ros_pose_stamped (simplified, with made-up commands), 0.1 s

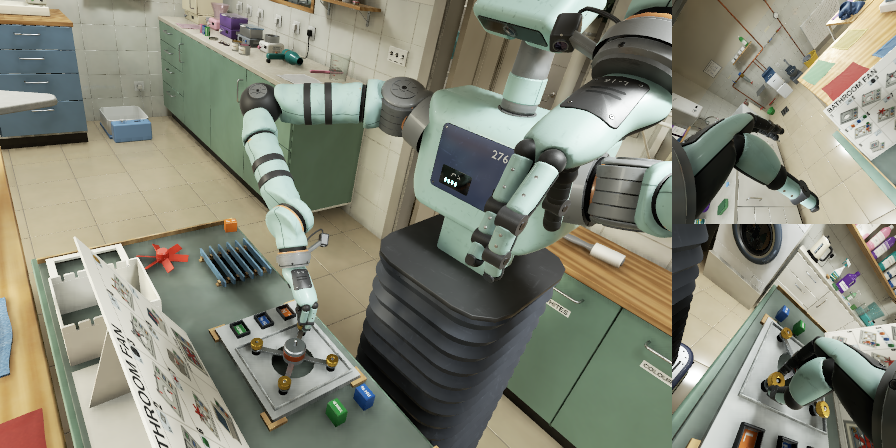R 364 -106 905, -1 -1 -100, 33 94 -1, 7, tips 13 26 104, 13 53 105, 6 38 53. L 512 269 1367, 0 0 -100, -100 0 0, 81, tips 13 10 103, 18 -89 104, 3 -90 105. Base. Camera 797 367 1512, -62 -60 -51, -75 65 14
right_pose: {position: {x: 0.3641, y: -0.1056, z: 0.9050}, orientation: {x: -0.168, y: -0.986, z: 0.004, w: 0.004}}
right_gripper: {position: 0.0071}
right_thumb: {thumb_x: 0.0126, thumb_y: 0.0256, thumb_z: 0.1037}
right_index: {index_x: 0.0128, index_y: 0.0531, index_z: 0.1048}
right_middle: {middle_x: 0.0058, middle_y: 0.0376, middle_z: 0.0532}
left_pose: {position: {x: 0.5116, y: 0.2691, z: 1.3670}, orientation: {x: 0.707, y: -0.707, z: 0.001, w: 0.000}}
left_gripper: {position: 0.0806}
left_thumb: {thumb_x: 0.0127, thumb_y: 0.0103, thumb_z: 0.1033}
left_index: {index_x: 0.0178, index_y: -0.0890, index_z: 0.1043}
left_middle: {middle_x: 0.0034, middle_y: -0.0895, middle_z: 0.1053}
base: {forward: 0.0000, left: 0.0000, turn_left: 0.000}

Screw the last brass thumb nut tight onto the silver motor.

right_pose: {position: {x: 0.3646, y: -0.1083, z: 0.9056}, orientation: {x: -0.296, y: -0.955, z: 0.004, w: 0.001}}
right_gripper: {position: 0.0000}
right_thumb: {thumb_x: 0.0176, thumb_y: 0.0576, thumb_z: 0.0877}
right_index: {index_x: 0.0198, index_y: 0.0201, index_z: 0.0858}
right_middle: {middle_x: 0.0058, middle_y: 0.0378, middle_z: 0.0530}
left_pose: {position: {x: 0.5110, y: 0.2672, z: 1.3682}, orientation: {x: 0.707, y: -0.707, z: 0.001, w: -0.001}}
base: {forward: 0.0000, left: -0.0002, turn_left: 0.000}
